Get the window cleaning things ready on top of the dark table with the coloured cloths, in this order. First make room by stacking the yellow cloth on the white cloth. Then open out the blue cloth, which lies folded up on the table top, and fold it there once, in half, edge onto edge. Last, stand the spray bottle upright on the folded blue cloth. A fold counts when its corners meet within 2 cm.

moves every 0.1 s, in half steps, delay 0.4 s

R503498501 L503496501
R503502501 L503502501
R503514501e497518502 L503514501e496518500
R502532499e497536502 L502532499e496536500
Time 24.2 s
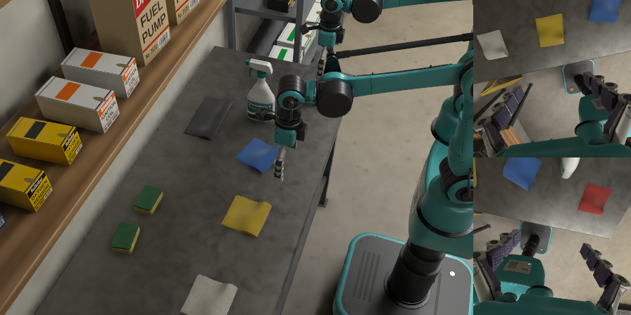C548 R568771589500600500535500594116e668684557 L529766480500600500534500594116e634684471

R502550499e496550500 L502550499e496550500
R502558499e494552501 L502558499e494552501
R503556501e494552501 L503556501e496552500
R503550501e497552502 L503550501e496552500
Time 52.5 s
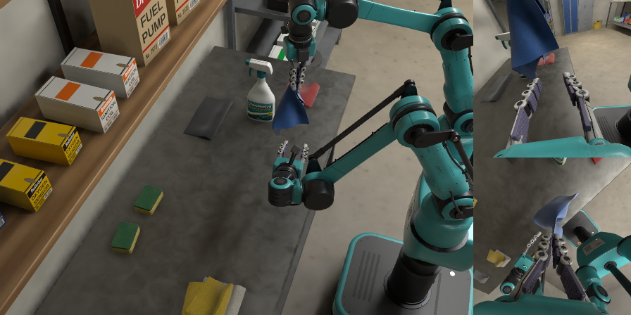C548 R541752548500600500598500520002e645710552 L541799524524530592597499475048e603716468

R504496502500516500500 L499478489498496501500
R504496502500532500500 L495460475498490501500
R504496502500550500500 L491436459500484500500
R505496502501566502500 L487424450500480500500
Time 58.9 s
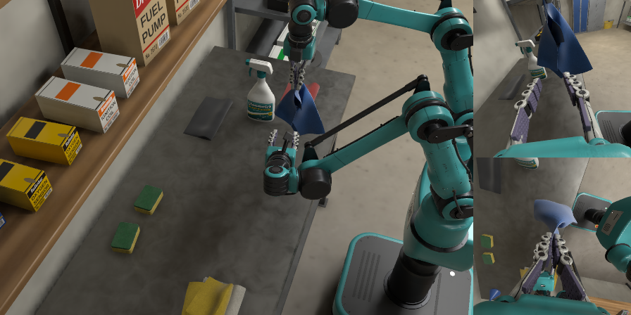C548 R541752548500600501595500470002e645710552 L532785523516530594599499483048e610712468

hold
hold
hold
hold
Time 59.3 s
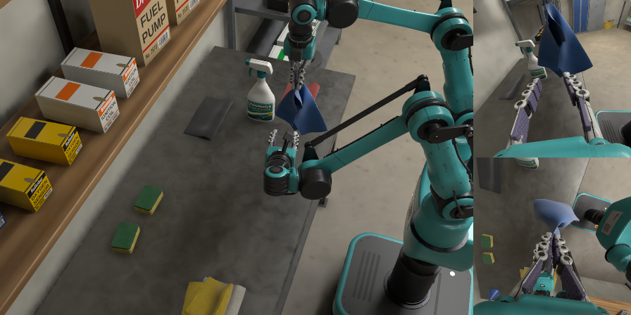C548 R541752548500600501595500469002e645710552 L532785523516530594599499483048e610712468

hold
hold
hold
hold
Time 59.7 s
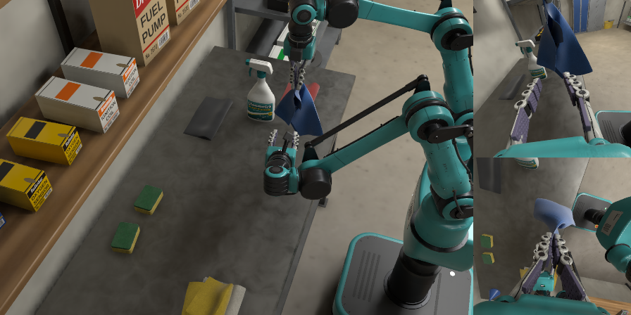C548 R541752548500600501595500469002e645710552 L532785523516530594599499483048e610712468

hold
hold
hold
hold
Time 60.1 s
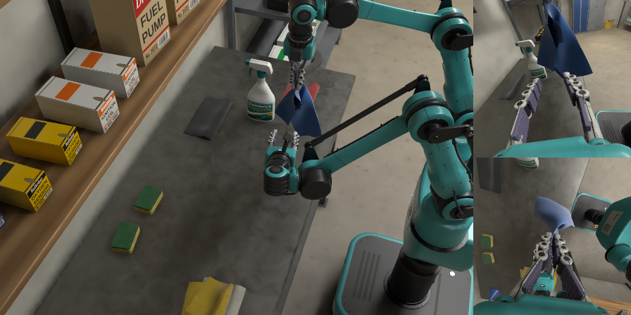C548 R541752548500600501595500469002e645710552 L532785523516530594599499483048e610712468

hold
hold
hold
hold
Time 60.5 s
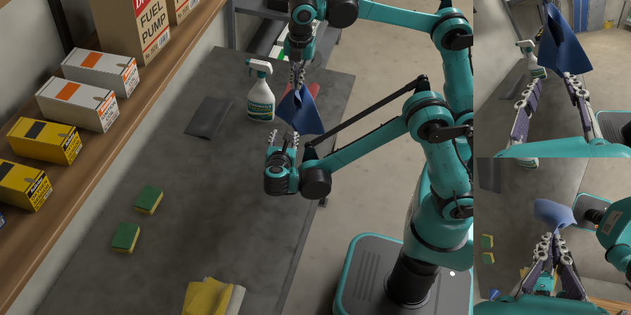C548 R541752548500600501595500469002e645710552 L532785523516530594599499483048e610712468

L513498506500486500497
L525500511500468500494
L537500516500452500500
L543500519498442501497
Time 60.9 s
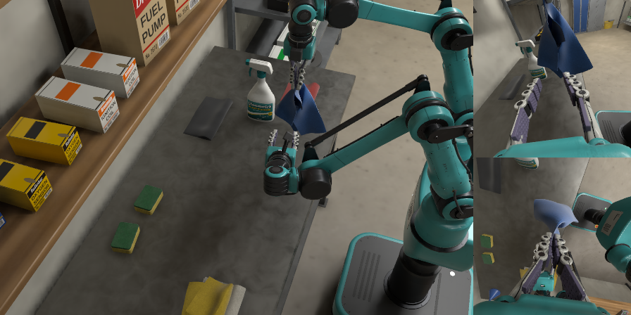C548 R541752548500600501595500469002e645710552 L532785523516530594599499483048e610712468

L545500523498436501500
L543502526498434501497
L537508532501434502500
L528512537501436502500
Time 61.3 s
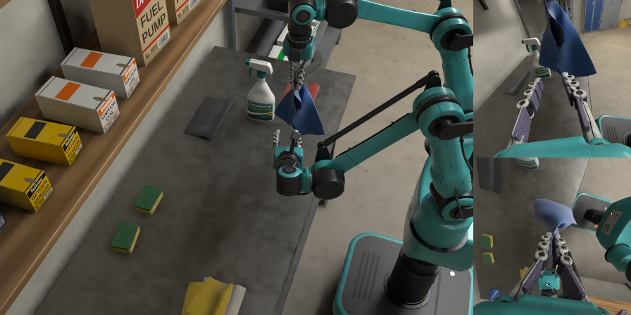C548 R541752548501600501595500469002e645710552 L536785525498530595600499503039e624706469

L516512539501448502500
L505510541500464500497
L490510540500480500500
L481512539
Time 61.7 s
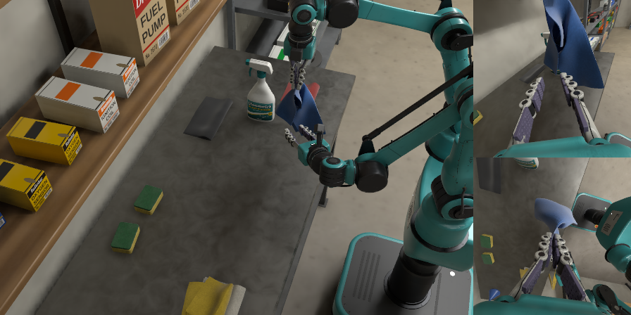C548 R541752548500600501595500469002e645710552 L542787530461531587591499541035e646702470

L479512535
L481510531500500500468
L489504520
hold
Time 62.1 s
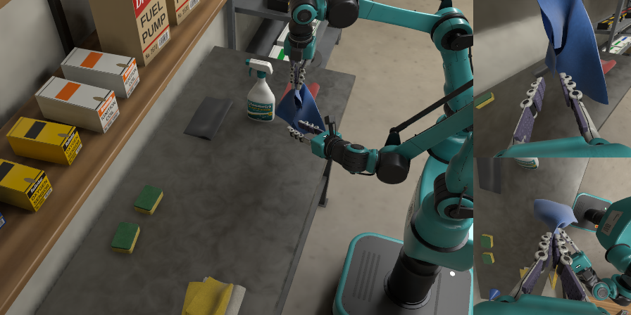C548 R541752548500600501595500469002e645710552 L542789537444531577581499559032e648702470

hold
hold
hold
hold
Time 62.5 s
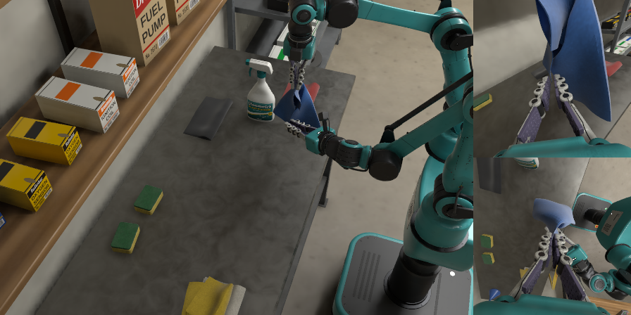C548 R541752548500600501595500469002e645710552 L539791542444530577580499559002e642703472

hold
hold
hold
hold
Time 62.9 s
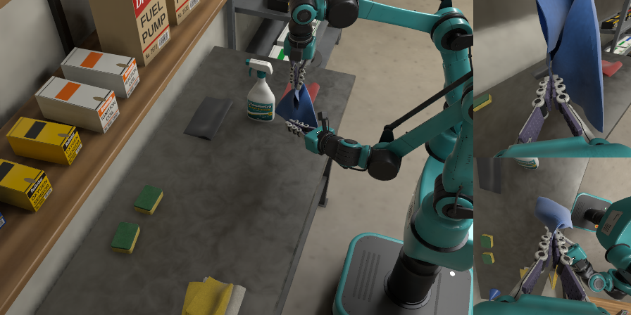C548 R541752548500600501595500469002e645710552 L539791542444531577580499559002e642703472

hold
hold
hold
hold
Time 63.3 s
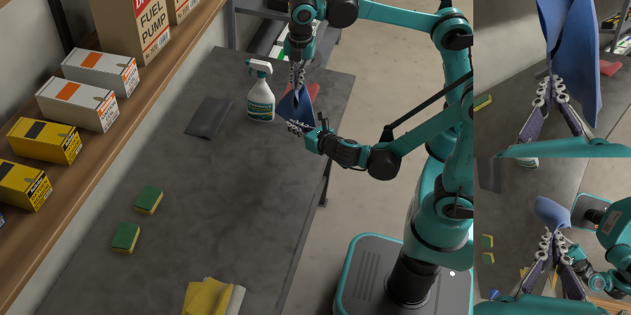C548 R541752548500600501595500469002e645710552 L539791542444531577580499559002e642703472

hold
hold
hold
hold
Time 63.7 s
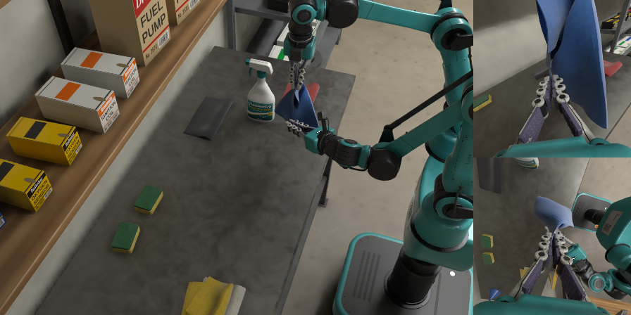C548 R541752548500600501595500469002e645710552 L539791542444531577580499559002e642703472

hold
hold
hold
hold
